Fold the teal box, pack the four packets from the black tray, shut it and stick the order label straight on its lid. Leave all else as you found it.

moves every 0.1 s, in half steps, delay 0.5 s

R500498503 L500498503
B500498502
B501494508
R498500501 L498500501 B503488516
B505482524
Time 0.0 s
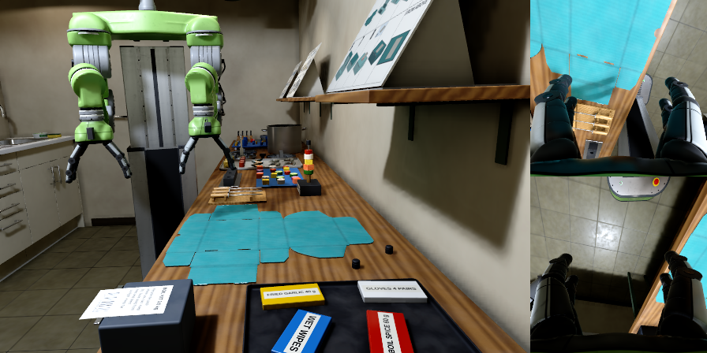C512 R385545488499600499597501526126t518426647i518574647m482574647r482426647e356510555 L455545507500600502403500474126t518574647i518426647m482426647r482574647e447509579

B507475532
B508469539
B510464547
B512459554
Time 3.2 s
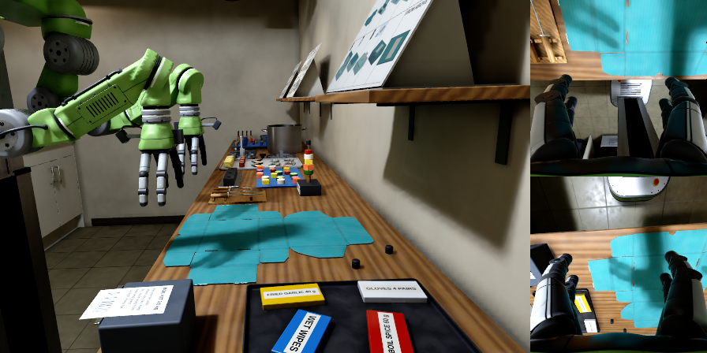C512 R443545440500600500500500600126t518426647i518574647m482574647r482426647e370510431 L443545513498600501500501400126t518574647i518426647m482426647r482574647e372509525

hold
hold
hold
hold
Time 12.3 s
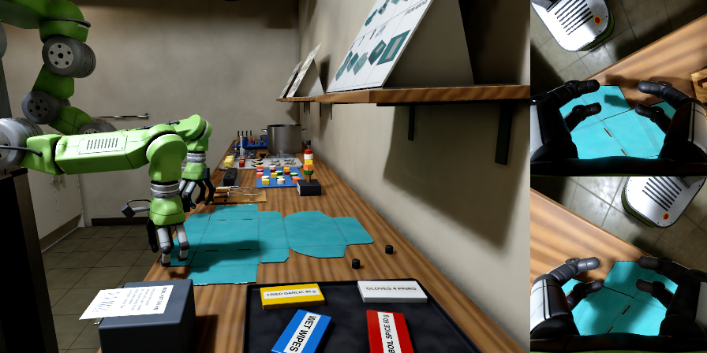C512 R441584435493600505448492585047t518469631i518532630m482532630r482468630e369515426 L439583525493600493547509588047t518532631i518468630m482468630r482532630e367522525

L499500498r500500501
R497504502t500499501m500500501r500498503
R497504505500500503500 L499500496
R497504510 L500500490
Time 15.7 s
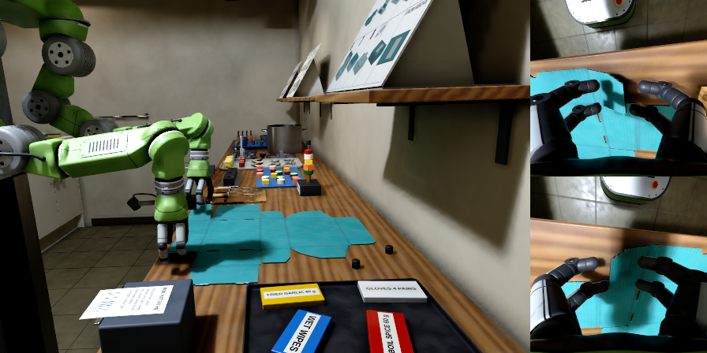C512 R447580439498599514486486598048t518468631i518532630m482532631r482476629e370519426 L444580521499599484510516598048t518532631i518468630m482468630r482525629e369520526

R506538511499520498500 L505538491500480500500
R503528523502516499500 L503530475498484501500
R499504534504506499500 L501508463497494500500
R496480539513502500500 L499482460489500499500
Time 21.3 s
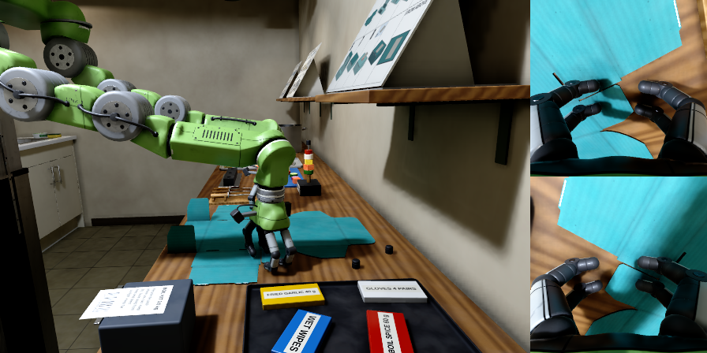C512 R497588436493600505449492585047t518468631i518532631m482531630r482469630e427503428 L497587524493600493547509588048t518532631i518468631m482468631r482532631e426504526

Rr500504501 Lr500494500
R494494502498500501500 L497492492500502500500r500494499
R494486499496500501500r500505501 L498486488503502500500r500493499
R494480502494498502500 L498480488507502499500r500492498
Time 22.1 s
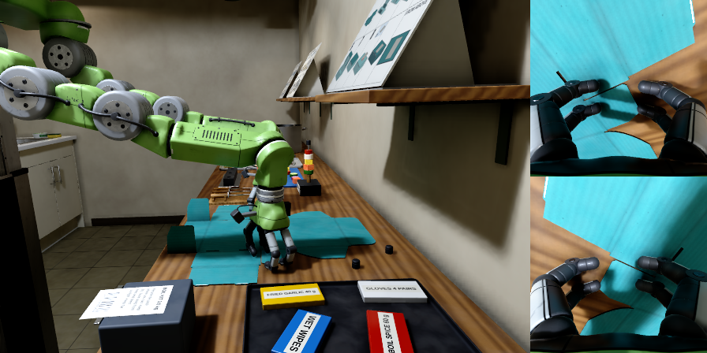C512 R497587438494600505449493586047t518468631i518532631m482531630r482465631e427503429 L496587521494600494547508588048t518532631i518468631m482468631r482536632e426505525

R493472526487498500500r500513496 L496470475513502500500r500488497
R495476529488498502500r500514495 L496476470514502502500r500487496
R495480532488498502500r500515495 L497480467512502503500
R494484538488498502500r500517495 L497486464511502504500r500486496
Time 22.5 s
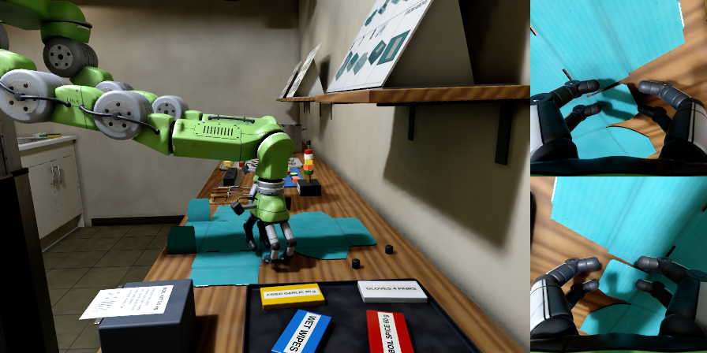C512 R497583438494600498450499587047t518468631i518532631m482531630r482463633e426503432 L497582519494600501547502588048t518532631i518468631m482468631r482536632e424504521

R495490532493500501500r500517495 L498492471507500502500
R503498495514510499500r500517496 L505498506485488497500
R514508453536526494500 L513506546463472492500r500490500
R530528445547550485500r500510499 L526528556453450483500r500494501
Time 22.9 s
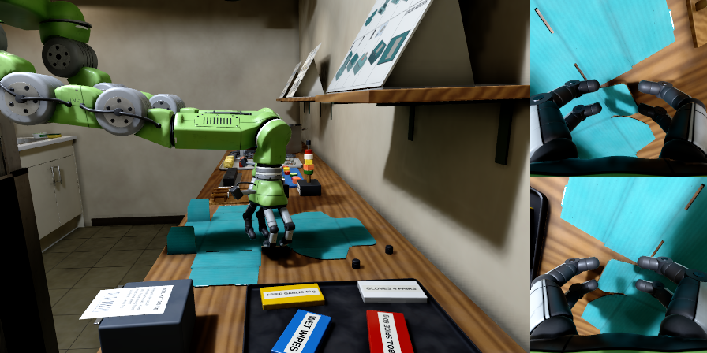C512 R497578441495599489450506586047t518468631i518532631m482531630r482462632e426501435 L497577516495599510547494588048t518532631i518468631m482468631r482536631e424502517

R542536459545564479500r500496503 L536538543457436478500r500505503
R527528476529546485500r500490504 L522530524472454484500r500509503
R507508489512520493500 L506510511
Rr500494502 L498498501498496497500
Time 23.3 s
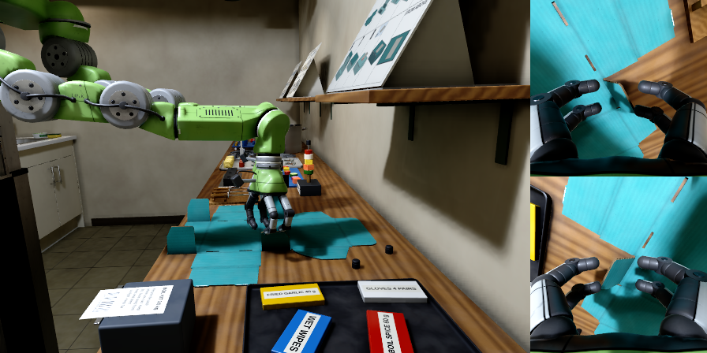C512 R498574445496599487454509588047t518468631i518532631m482531630r482471627e426499438 L498573512496599511543492590048t518532631i518468631m482468631r482527627e425500515

Lr500502500
hold
Rr500499500 Lr500501500
hold
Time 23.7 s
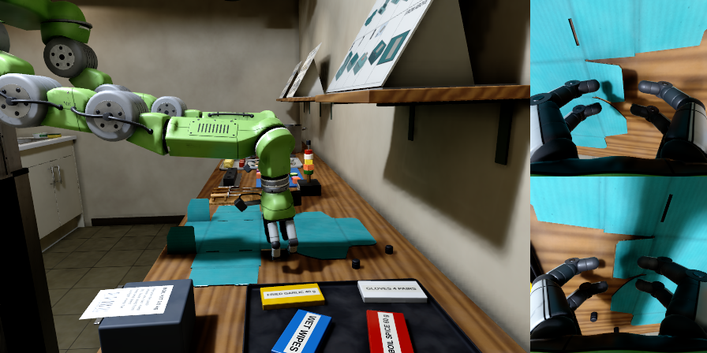C512 R507580437508598516488485598047t518468631i518532631m482531630r482473630e425503425 L505580520509598483509516598048t518532631i518468631m482468631r482528630e423505528

L494496499
R493496501
hold
R496496501
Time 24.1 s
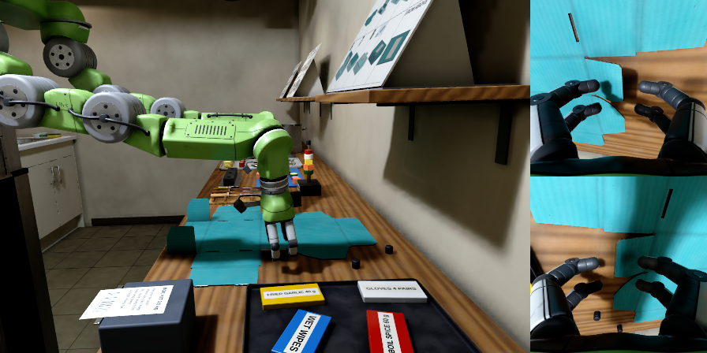C512 R506580437508598516488485598047t518468631i518532631m482531630r482469631e425504425 L505580520510598483508516598048t518532631i518468631m482468631r482531631e423505528

L494498499
hold
R497510502500506497500 L496510498502496499500
R499532508499516496500 L499532496502484496500
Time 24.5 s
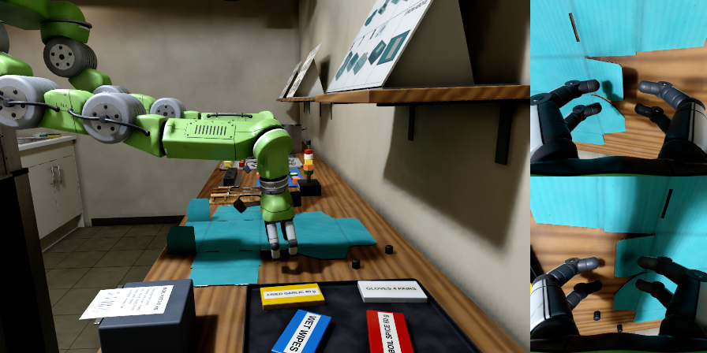C512 R506580437509598516488485598047t518468631i518532631m482531630r482468631e424504425 L505579520510598483508516598048t518532631i518468631m482468631r482532631e422506528

R498540520501520494500 L500538487499480493500
R496522534503514490500 L500520472497486490500
R492496542508506484500 L500494462493494485500
R493470539513504482500 L494470461485496481500
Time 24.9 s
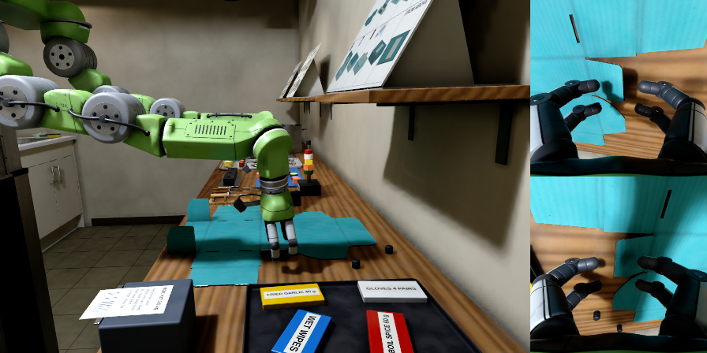C512 R506580437509598516489485598047t518468631i518532631m482531630r482468631e424504425 L505580520510598483508516598048t518532631i518468631m482468631r482532631e422506528

R493456536520504484500e462528497 L494456464479496483500
R496454539527502492500e483512495 L497454461474498490500
R498462542529500498500e501500494 L503462456472500497500
R502468544528500500500 L502472455472500500500e505498503
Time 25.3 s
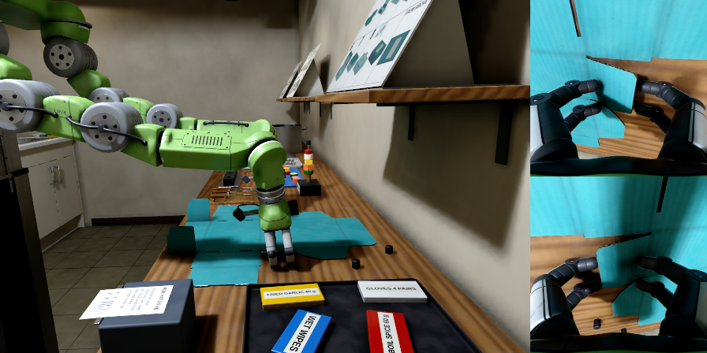C512 R507585443517597517498483599047t518468631i518532631m482531630r482468631e419511428 L506585515518597483498518598048t518532631i518468631m482468631r482532631e418512525

R501476546532500502500r500501500 L501478453467500501500t500499500r500499500e505502506
R497478548541498500500t500501500e508496494 L499480450460502501500e506504511
R495482542543498499500t500500501i500495500m500496500r500505500e507496487 L499482457459502500500t500500501i500505500m500505500r500495500e510498513
R492492529534500501500 L498490471466500499500i500502500m500502500r500498500
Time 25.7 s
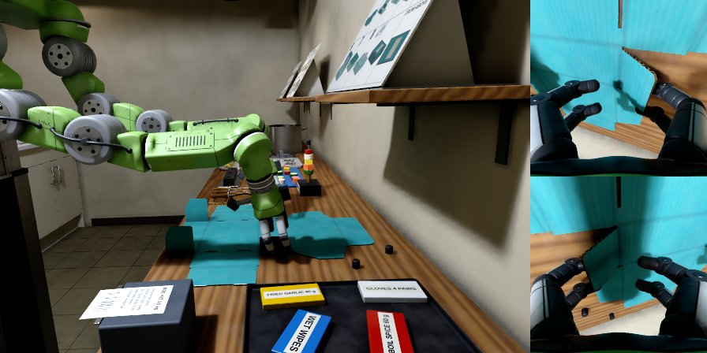C512 R506577450525592530499470595047t518468631i518532631m482531630r482467631e413515428 L505577508526592470498532595048t518532631i518468631m482468631r482532631e412515525

R495500519526500500500i500495500m500495500r500505500 L496500483473500498500t500495499i500506498m500506498r500494498
R496506514523500500500i500495500m500495500r500505500 L498504484476500499500t500493498i500506498m500506498r500494498
R497512515520500499500i500491500m500491500r500509500 L499510483482500499500t500494498i500507498m500507498r500493498
R498522517i500495500m500494500r500506500 L499520480t500494498i500507498m500507498r500493498
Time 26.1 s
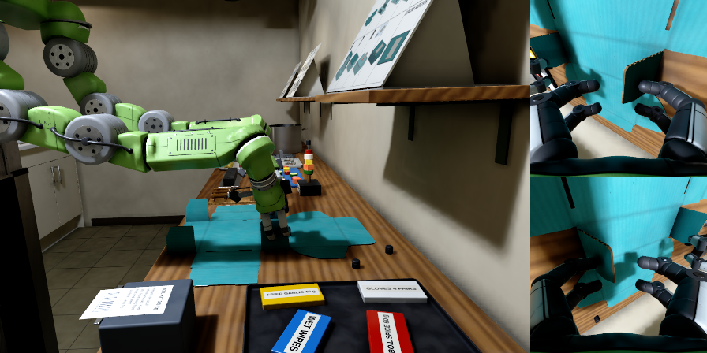C512 R507571460524582552498447585048t518467631i518531631m482531630r482468631e414514426 L506572497525582448499554584048t518532631i518468631m482468631r482531631e413515527

R497530518t500506498i500495498m500495498r500505498 L497530480497500500500t500495499i500507498m500507498r500493498
R497528518t500512496i500488494m500489494r500512494 L496528483t500494499i500507498m500507498r500493498
R497526515t500517493i500481489m500482489r500519488 L495526484t500494499i500507498m500507498r500493498
R497522512t500517493i500480489m500480489r500520488 L494520487t500494499i500507499m500507499r500493499
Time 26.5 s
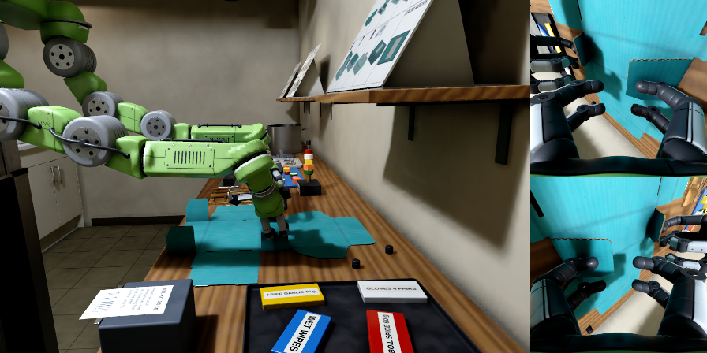C512 R506571464524571566499432573041t518467632i518525630m482525630r482475631e414515424 L506572493526570434499569572036t518527630i518475629m482475629r482525629e414515529

R496506508497500500500t500512497i500485494m500485494r500515494 L498504494502498499500t500494499i500507499m500507499r500493499
R496474498493500501500t500508500i500491499m500488497r500512498 L498476507506500501500t500494499i500507498m500507498r500492498
R498442488492502499500t500507500i500492499m500487496r500513496 L498446514510500500500t500494499i500508498m500508498r500492498
R498428481489500499500t500498506i500512508m500507506r500492506 L497426518512500498500t500494499i500508498m500508498r500492498
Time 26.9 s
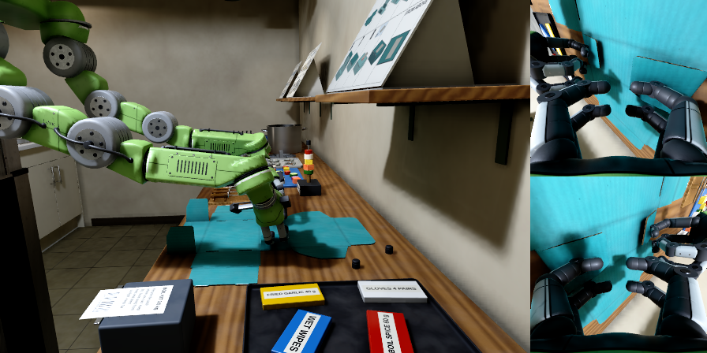C512 R506577468524569568498430571021t518477628i518514627m482515627r482486627e416516425 L506578489526568432499571571021t518521628i518483627m482483627r482517627e415516528

R483432475484496505500t500500504i500509506m500504504r500494504 L485432507517504505500i500505499m500505499r500495499
R458444467474490516500r500495504 L474446490527512517500t500502501i500497502m500499501r500501501
R436456461466484525500t500505501i500497502m500496501r500503502 L468462477534514527500t500507503i500490505m500492503r500508503
R424462463463484527500t500506501i500496501 L468472472537514527500t500513504i500482506m500484505r500517505
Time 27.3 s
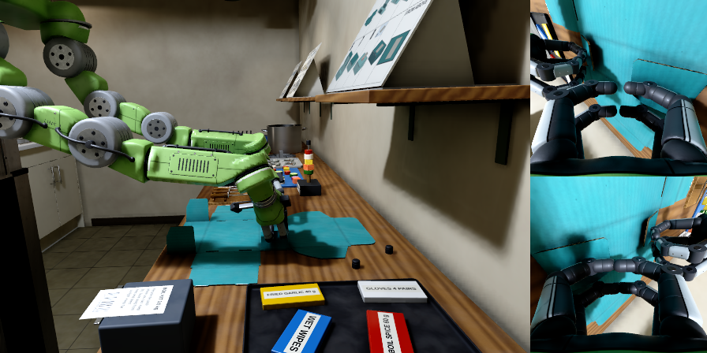C512 R507574468524572565499433574000t518489626i518502624m482506626r482495626e415515426 L507574489526571435499568573003t518511626i518493625m482493625r482507625e414516527

R413470467465486523500t500505500i500495500m500495500r500505500 L468484477537512521500t500505503i500491504m500492504r500509504
R392482474468490518500t500502498i500497498m500498498r500503498 L469496484537508514500t500506501i500491502m500491502r500509502
R376492479470494514500t500506495i500490493m500490494r500510493e420516512 L468506489537506508500t500501500i500497500m500497500r500502500
R364498483469496509500t500511492i500483488m500483489r500517488e403526510 L470514491537504504500t500507501i500492500m500492500r500507500
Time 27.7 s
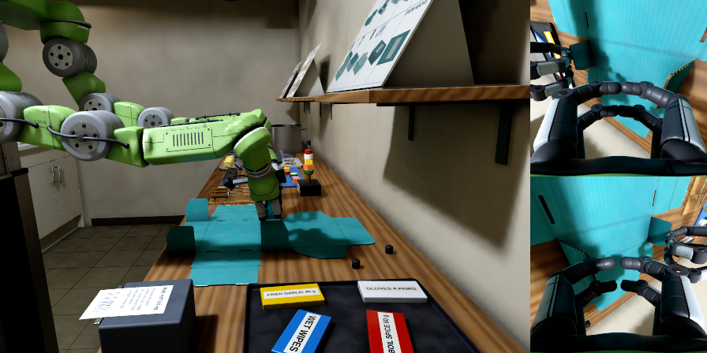C512 R501563463517582555499444583005t518489630i518510630m482510630r482490630e413512426 L503564489518581444498557582000t518510627i518494625m482493626r482507627e414512525

R358506483471498508500t500514490i500478484m500479485r500522484 L474522493535500503500t500502500i500498500m500498500r500502500e498504463
R360514481472498507500t500514490 L477530493535500503500t500507501i500494500m500494500r500507500
R363518482473498508500m500480485 L482540494531500501500t500502500i500498500m500498500r500503500
R365514482473498508500e395512494 L486556496523500500500t500507500i500492500m500493500r500507500
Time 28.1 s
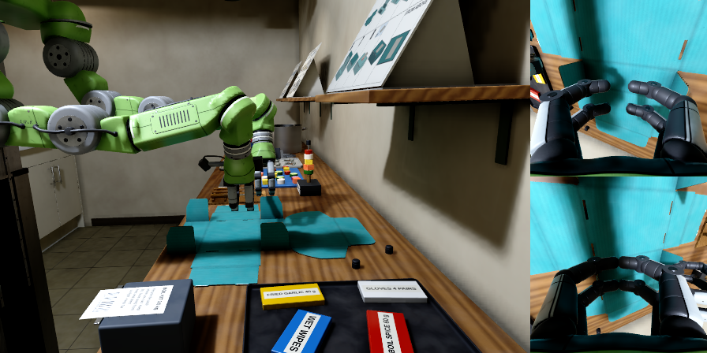C512 R481559457501594535499465594000t518494630i518506631m482506630r482493631e405509428 L497563485503594467498534594023t518520630i518481631m482480631r482520631e418504517

R375524485475498507500e404516489 L489560499514500499500t500509505i500489507m500489507r500511507e498518488
R400542490479498506500 L493534501t500512511i500484514m500484514r500516514
R433546497487498506500 Lt500514514i500486514m500486514r500514514
R466530499 Li500491508m500491508r500509508
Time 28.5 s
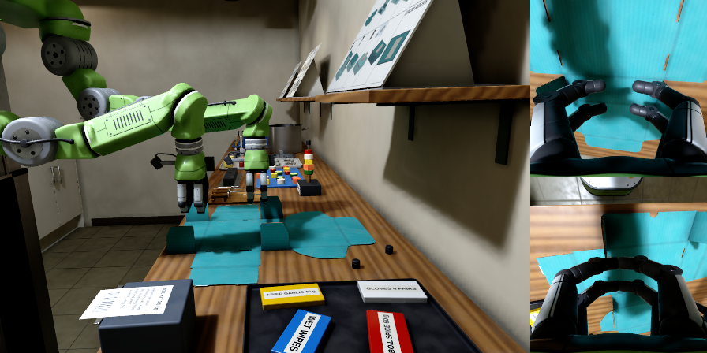C512 R453561453498599516499484599000t518495629i518505629m482505629r482495630e381515429 L492569485501600491498509600035t518526631i518475631m482475631r482525631e417505510

Li500496503m500496503
hold
hold
L497498500t500501499
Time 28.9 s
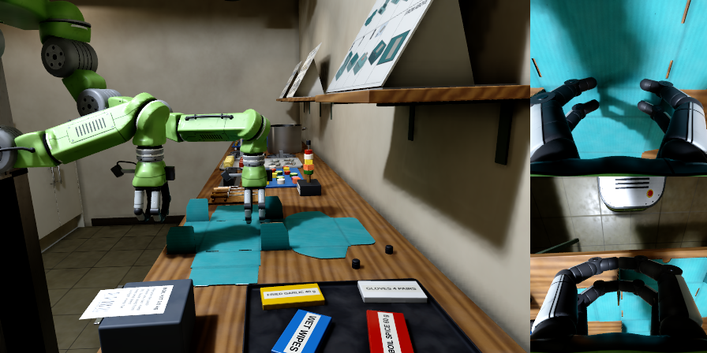C512 R429569450495600499498501600000t518495629i518505629m482505629r482495630e358519427 L490578484501600500498500600066t518540642i518458643m482458644r482543644e416507506

R497502502 L497500500t500501500
R500524503 L497514500
R505550503 L498530501500498500500
R507558502 L500540503
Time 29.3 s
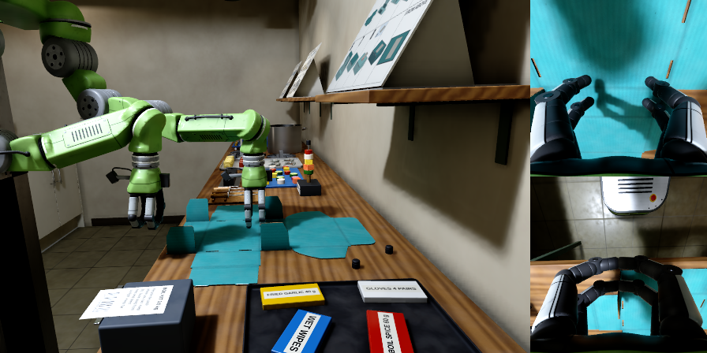C512 R428570450494600499498501600000t518495629i518505629m482505629r482495630e358519427 L490578484501600500498500600075t518545647i518453646m482454646r482546646e416507506

R508552501 L500540503
R509532498502500499500 L497526502
R510512500
R517486502
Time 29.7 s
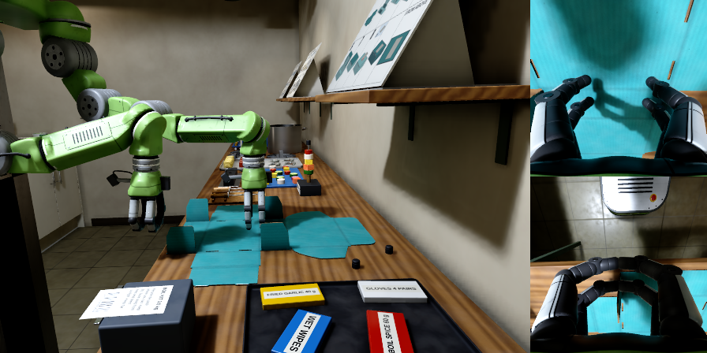C512 R428574450494600499498501600000t518495629i518505629m482505629r482495630e358520427 L490580484501600500498500600076t518546647i518453646m482453646r482546646e416508506

R520468502 Li500500501
R527454502 Lm500500501
R533450499 Lr500499501
R543452499 Lt500501500i500500502
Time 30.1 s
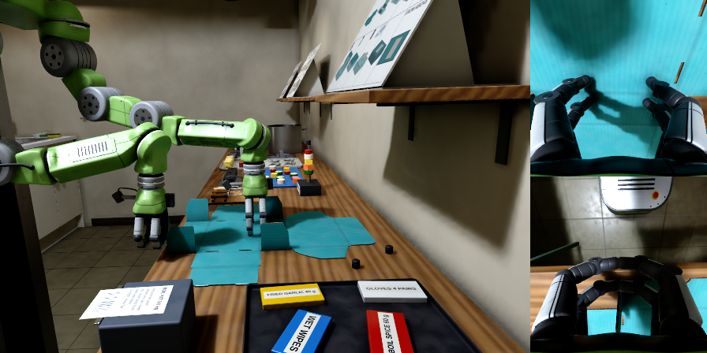C512 R430582450494600499498500600000t518495629i518505629m482505629r482495630e360525427 L491584484503600499498501600076t518546647i518453646m482454646r482547646e418508506

R551456500
R560466501m500479484 Lr500499501
R564478500
R564494503 Li500501501
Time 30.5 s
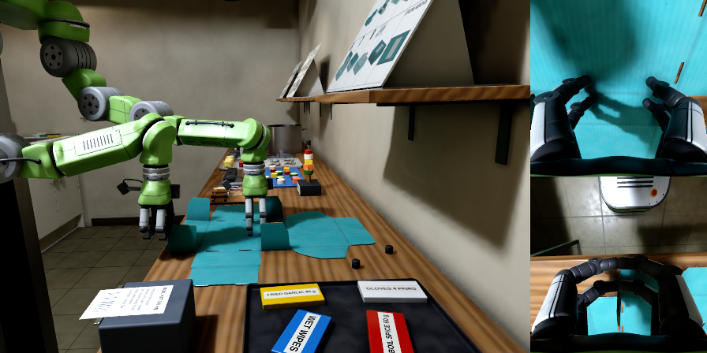C512 R434576450494600500498500600000t518495629i518505629m482505629r482495630e363523428 L491584484503600499498501600076t518546647i518453646m482454646r482547646e418508506

R561504503
R557510501
R553516499m500479485 Lr500499502
R544518498
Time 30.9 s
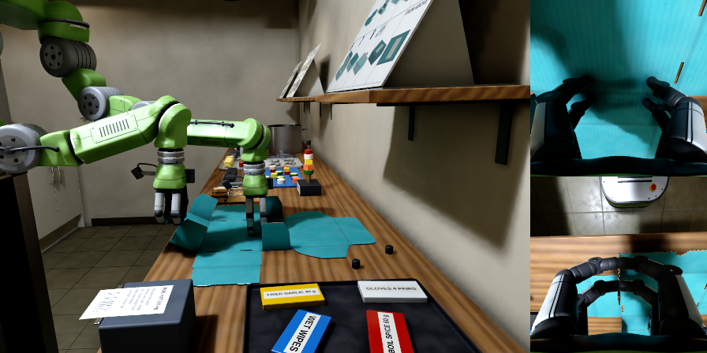C512 R444568450494600500498500600000t518495629i518505629m482505629r482495630e372518430 L491584484503600499497501600077t518547647i518453647m482454647r482546646e418508506

R531516501
R491484502500496500500e492500499
R447450507499490498500e451496496
R428450519497466490500t500510493i500484489m500484489r500516489 Lr500499501e498508501
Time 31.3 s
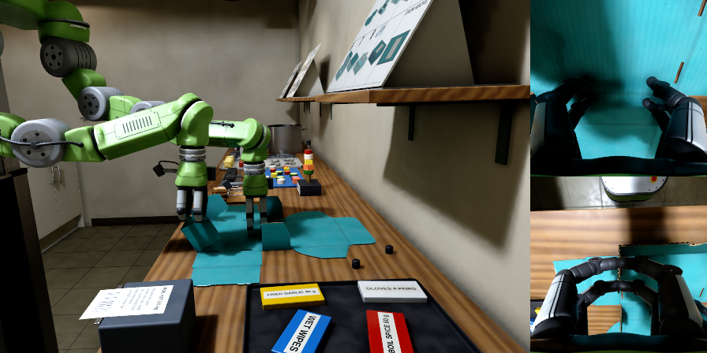C512 R456567450494600499498500600000t518495629i518505629m482505629r482495630e384516432 L491584484503600499497501600077t518547647i518453647m482454647r482546646e418508506

R431472535496438483500t500503498i500493496m500494496r500506496
R438494547494418479500t500492501i500507500m500507500r500493500
R443498551493410475500t500497501i500503501m500503501r500497501 Lm500500499
R449510548493408472500t500493501i500508501m500508501r500492501
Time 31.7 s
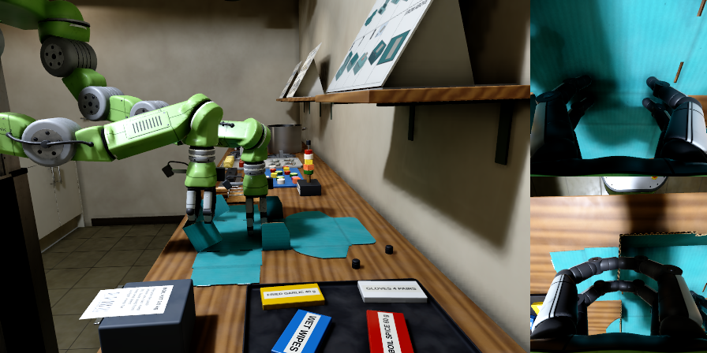C512 R459566450494600500496500600000t518495629i518505629m482505629r482495630e389516433 L491584484502600500497500600077t518547647i518453647m482454647r482546647e418508506

R457516545493410469500t500498500i500503501m500503501r500497501 Lr500499500
R468526543493412465500t500493500i500508500m500508500r500492500
R480536542493412459500t500499500i500502500m500502500r500498500
R485544542493412457500t500494500i500506500m500506500r500494500 Lm500500501
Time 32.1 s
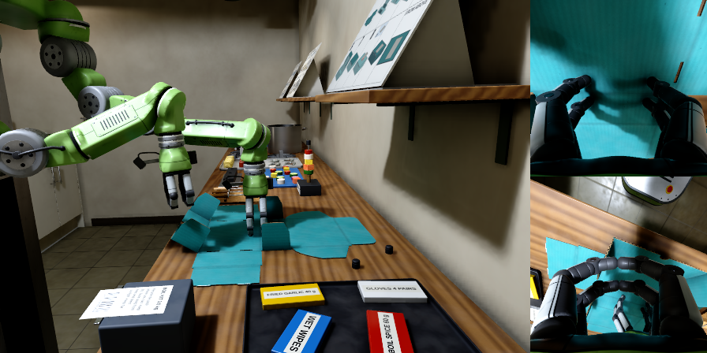C512 R443560459512599497446509584002t518490630i518508630m482509630r482492630e369524431 L491584484503600500497500600077t518547647i518453647m482454647r482546647e418508506

R488546540495418458500t500491501i500509500m500509500r500491500
R493532526496446470500 L490524503501500502500i500502501r500499501
R499512511500478487500t500495500i500506500
hold
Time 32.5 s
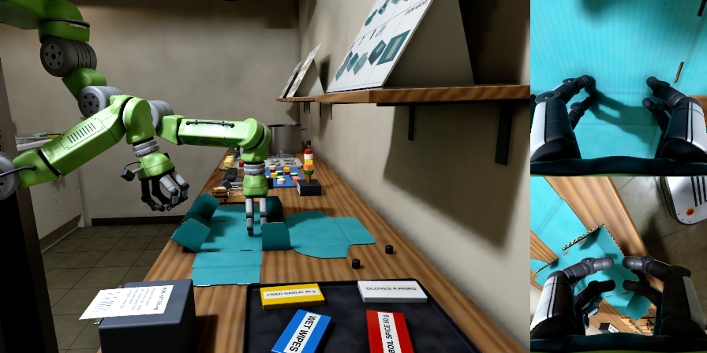C512 R435564466533594505414528542012t518485631i518514630m482514630r482486631e357532427 L491584484502600499497501600077t518547647i518453646m482454646r482546646e418508506

R501502502
R503506500500500500500
R518532501500498500500
R538560500502496499500
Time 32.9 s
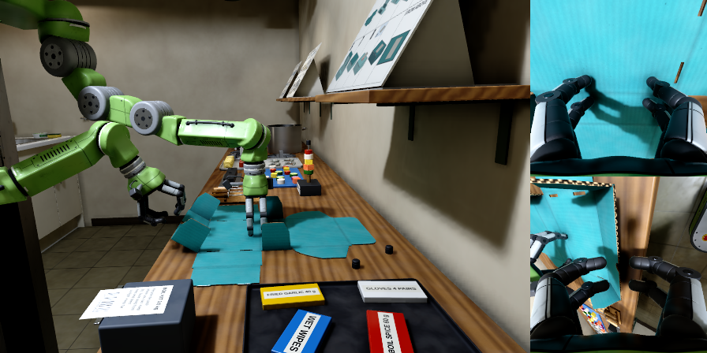C512 R433572473549585521414551498029t518477631i518522630m482522630r482478631e344538418 L491584484503600499497501600077t518547647i518454646m482454647r482547646e418508506

R546562499
R543544499t500504500i500498500m500498500r500502500 Lm500500499
R528522500t500507500i500495500m500495500r500505500
Rr500505500 Lr500498501
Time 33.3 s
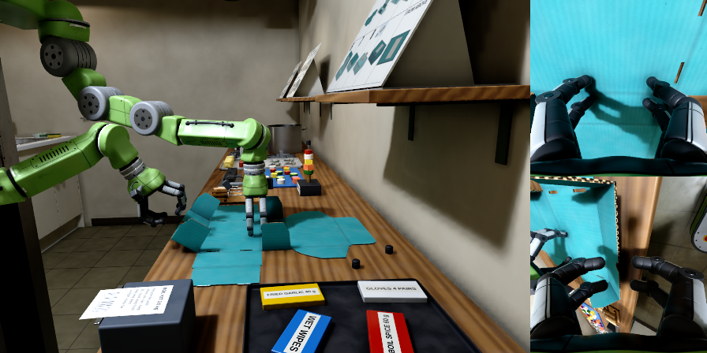C512 R434573473549584522414551498032t518476631i518524630m482524630r482476631e343538418 L491584484503600499497501600077t518547647i518454646m482454647r482547646e417508506

Ri500495500m500495500r500505500 Lm500499500
Rt500502500i500495500m500495500r500505500 Lr500498502
Ri500495500m500495500r500505500
Rt500503500i500495500m500495500r500505500
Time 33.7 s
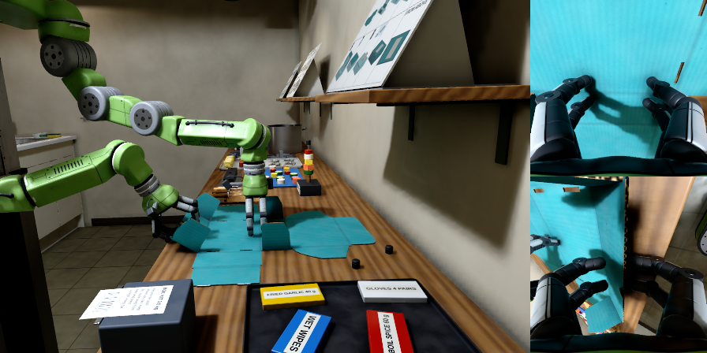C512 R443584473549584523414551497026t518480631i518522630m482522630r482478631e348541422 L491584484503600499497501600077t518547647i518454646m482454646r482547646e417508506

Rt500503500i500495500m500495500r500505500
Rt500504500i500495500m500495500r500505500 Lr500498501
Rt500504500i500495500m500495500r500505500 Li500502502
Rt500499499i500495500m500499500r500505500
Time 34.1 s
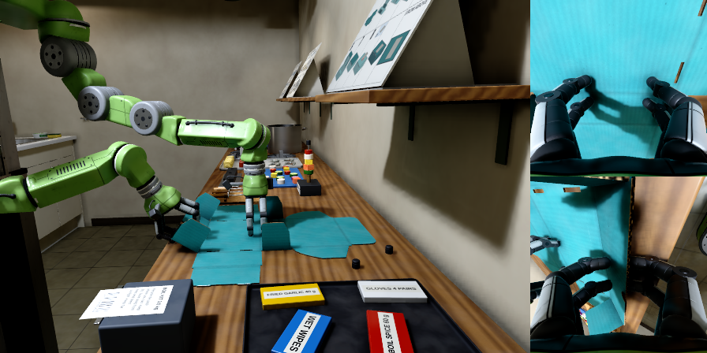C512 R443584473549584523414551497017t518483631i518517630m482517630r482484631e348541422 L491584484503600499497501600077t518547647i518454646m482454646r482547647e418508506

Ri500495500m500500499r500505500
R501502502500500503500t500501499i500499500m500498499r500501499
R508494501500500510500t500507497i500492495m500490495r500509495
R517486502501500520500t500512493i500484488m500481488r500517488 Li500501501
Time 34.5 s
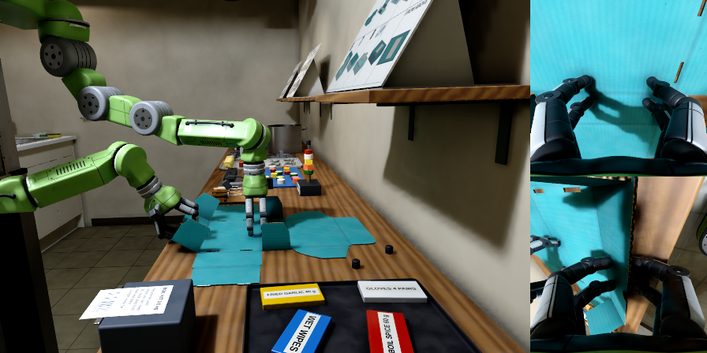C512 R443584473549584523414551497008t518486631i518511631m482512631r482489631e348541422 L491584484503600500497500600077t518547647i518454646m482453646r482546647e417508506

R525480503498500532500t500515490i500479483m500476483r500522483 Lr500498500
R531482503497500544500t500514491i500480485m500478485
R534486501499500550500i500481487m500480487
R534490501499500550500t500512492m500482488r500522485 Li500501500
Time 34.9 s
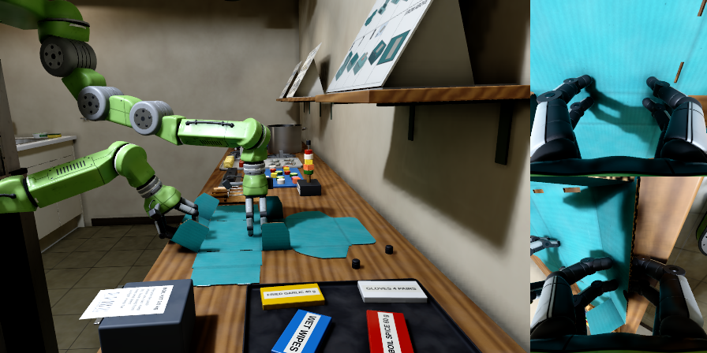C512 R443584472548585523413550497005t518487630i518508631m482512631r482491631e348541422 L491584484503600499497501600077t518547647i518454647m482453646r482547647e418508506

R531496501498500542500
R526500500498500532500r500522484 Lr500497501
R516514500498498520500 Li500502501
R507526499
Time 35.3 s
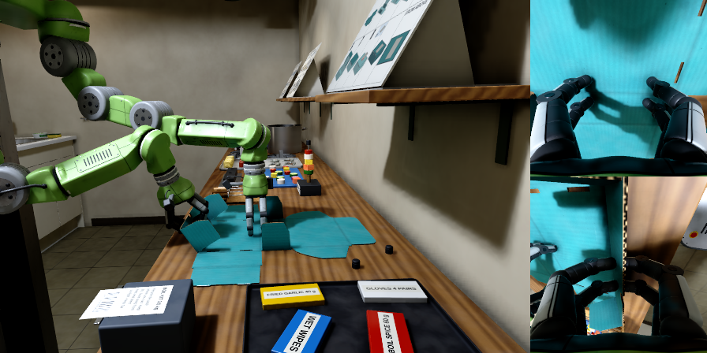C512 R448579473523595523403524497000t518491629i518506629m482507629r482492630e367537431 L491584484503600499497501600077t518547647i518454647m482453646r482547646e418508506

R500528500i500481487m500482488r500522485
R499528498498500501500
hold
Lr500498501
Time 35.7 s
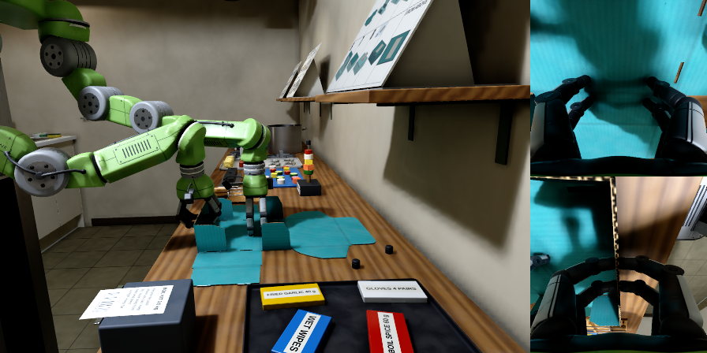C512 R452578473502597522400503497000t518492629i518506629m482507628r482492630e381532434 L491584484503600499497501600078t518547647i518453646m482453646r482546646e417508506

L492518503t500498500i500504501m500503500r500496500
L497478510502500499500t500495497i500506497m500506496r500494496
L505430516503500490500t500493494i500508494m500508493r500493493
L518392519501498482500t500491491i500511487m500510487r500490487
L519394523501498482500t500489487i500510487m500506492r500495492
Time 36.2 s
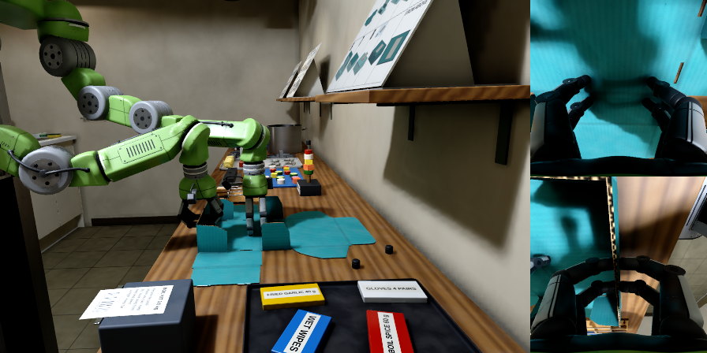C512 R453578473501597523400502497000t518492628i518507628m482507627r482492629e383531435 L491584484503600499497501600077t518547647i518453646m482453646r482546646e418508506

L534426539501500479500t500490490i500510491m500508492r500493492
L552462558501500476500t500493494i500504496r500495495
L565490576502500473500i500507499m500510497r500490497
L572506581502500470500t500498500m500506499r500491499
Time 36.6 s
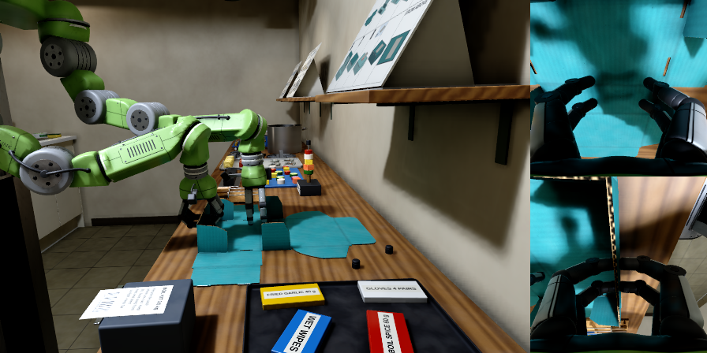C512 R453578473501597523400502497000t518492628i518507627m482507627r482492629e383531435 L492575486508600500497500600063t518540642i518461642m482461641r482538641e415509507

L561526567501500476500t500497500i500505500m500505500r500495500
L543546545502500483500t500494500i500505500m500505500r500495500
L523564520i500505500m500505500r500495500
L508574504501500494500i500505500m500505500r500495500
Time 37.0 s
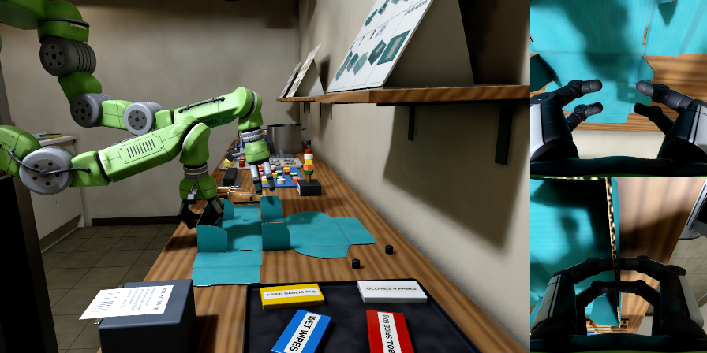C512 R453578473501597523400502497000t518492628i518507627m482507627r482492629e383531435 L500561496524597500497501600041t518528631i518471631m482471631r482530631e411509511

L502552499t500497500i500505500m500505500r500495500
L500522500t500497500i500505500m500505500r500495500
Lt500496500i500505500m500505500r500495500
Lt500496500i500505500m500505500r500495500
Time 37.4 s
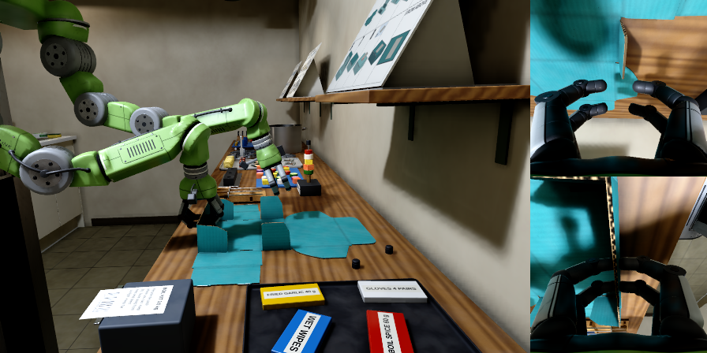C512 R453578473501597523400502497000t518492628i518507627m482507627r482492629e383531435 L512569508538593501497501600028t518523631i518479631m482479631r482521631e413513517

L502502499t500496500i500505500m500505500r500495500
Lt500496500i500505500m500505500r500495500
L502502499t500496500i500505500m500505500r500495500
Lt500495500i500505500m500505500r500495500
